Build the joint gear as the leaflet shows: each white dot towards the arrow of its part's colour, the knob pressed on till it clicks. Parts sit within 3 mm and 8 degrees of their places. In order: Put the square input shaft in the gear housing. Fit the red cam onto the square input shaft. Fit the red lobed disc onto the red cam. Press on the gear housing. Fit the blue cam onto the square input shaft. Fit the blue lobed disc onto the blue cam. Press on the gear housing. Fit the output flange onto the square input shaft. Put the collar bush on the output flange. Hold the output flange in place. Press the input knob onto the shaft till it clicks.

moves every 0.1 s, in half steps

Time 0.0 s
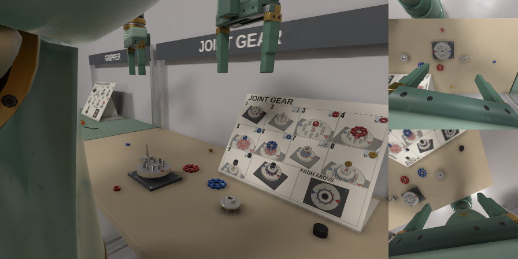C514 R522501359500600498548499412110e538455289 L456504440502600501454500589110e388442415

hold
B499502500
B497508501
L498500501 B495515502
R495498504 B493522503
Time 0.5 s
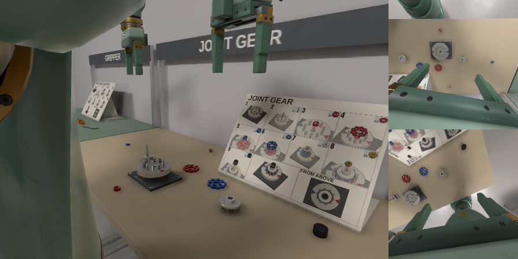C514 R519501363500600499548499412110e535455291 L452504443501600501454500589110e385442417

B491528504
B489533504
B487537504
B486539505
B486540505
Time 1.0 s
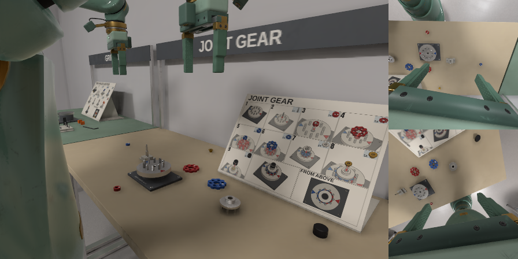C514 R503501378500600498549499413110e521455306 L435504458502600501452500588110e369442429

B487539505
B488536504
B490532504
B491527503
B493519502
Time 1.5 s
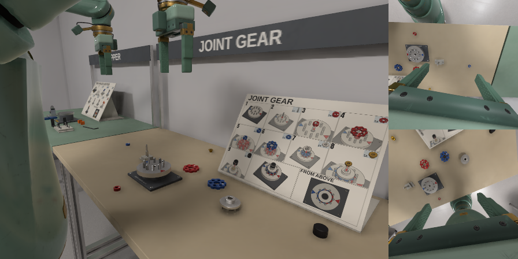C514 R488501392500600498551498414110e507455321 L419504470502600501451500587110e354442442

B496512502
hold
hold
L501498498
hold
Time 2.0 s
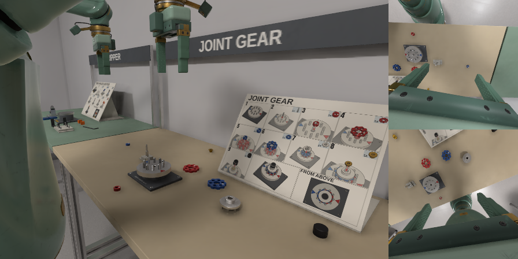C514 R487501393500600498551499414110e505455323 L418504471502600501451500587110e351442444

hold
hold
hold
R496500487 L508514498500500500460e501514518
R492498471 L520534497500500500460e508528535
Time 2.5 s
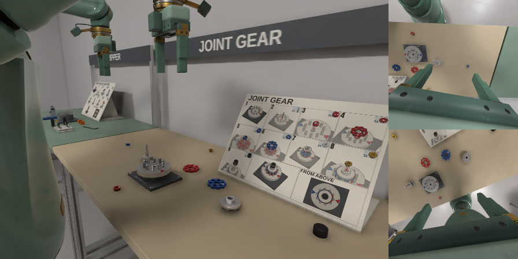C514 R486501391500600498551499414110e505455322 L419506471502600501451500587080e351443445

R489498451 L542560493500498500460e529526546
R488500435 L565578488500494500470e555518549
R488500435 L577586487500492500500e575512548
R489500445 L579592486501492498500
R489498461 L577594487501490498500
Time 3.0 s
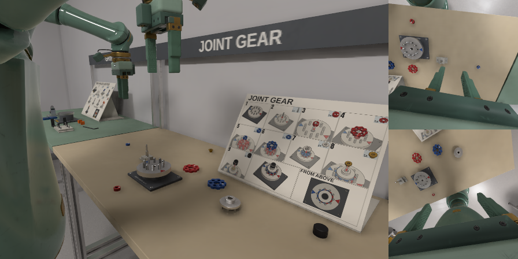C514 R483501377501600499551499414110e510455310 L437528468500600501446499584040e367448457

R491498475 L572598489499488498500
R496500487 L566602490499488496500
L559606490501490496500e582548535
L547610491501490498500e576558533
L538610494501490496500e566566529
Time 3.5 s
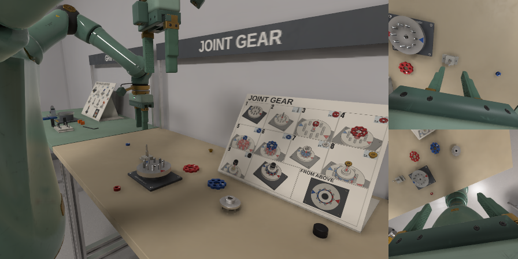C514 R483501374500600498551498414110e511455307 L452557466500600501437499578040e393457465

L526598497501494496500e546562525
L514578498499496498500e534552518
L506554500
L502532499501498498500
L500516500
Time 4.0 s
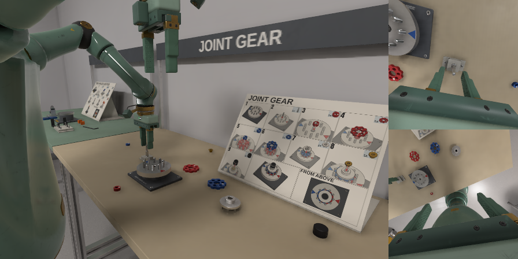C514 R483501374500600498551498414110e511455308 L455573466501600501435499576040e402468469

hold
hold
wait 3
L498498499
R498498499
hold
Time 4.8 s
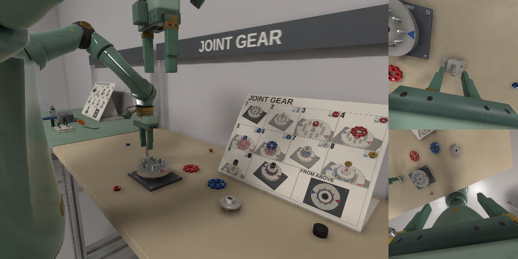C514 R482501374500600498551498414110e511455308 L455574466501600502435500576040e402469469

L500498500
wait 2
L500510500
L500522500
L498528499
L500526500
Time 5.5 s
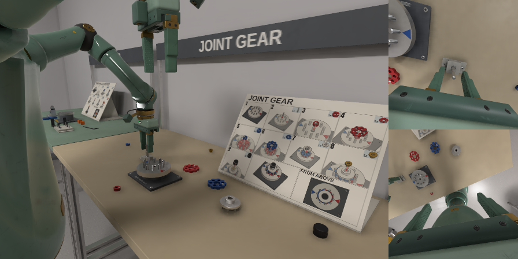C514 R482501374500600498551498414110e511455308 L455577466501600502435500576040e404471470

L500520500
L500512500
hold
hold
hold
L498498499500500500460
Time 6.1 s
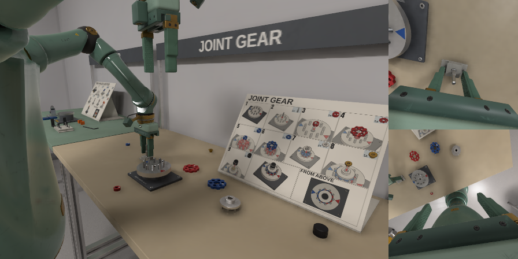C514 R482501374500600498551498414110e511455308 L455581466501600502435500576040e405472470

hold
L500500500
L500500500
hold
hold
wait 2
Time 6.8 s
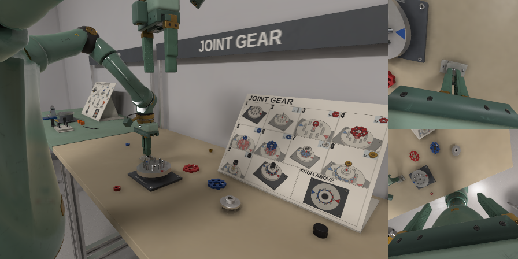C514 R482501374500600498551498414110e511455308 L455581466501600502435499576007e405472470

L500482500
L499462498
L503436495
L505418486
L514420459e484464488
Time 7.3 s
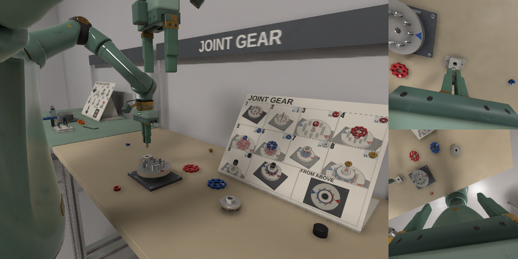C514 R482501374500600498551498414110e511455308 L456566464502600502435500576007e401465468

L526436429498500501500e505476488
L534460406e528492490
L539482394e549508491
L539508392e566524490
R500498500 L536526399e575532486
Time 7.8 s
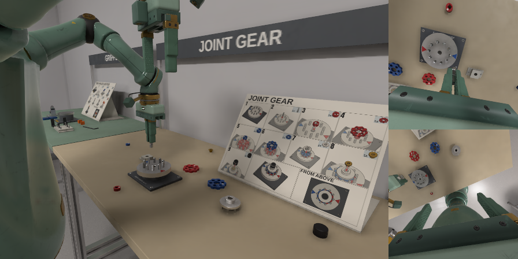C514 R482501374500600498551498414110e511455308 L465561438501600502435499576007e410464465

L528540422e564542491
L519546447e550540492
L509538473e530530496
L501528489e515524500
L499516496e505518503
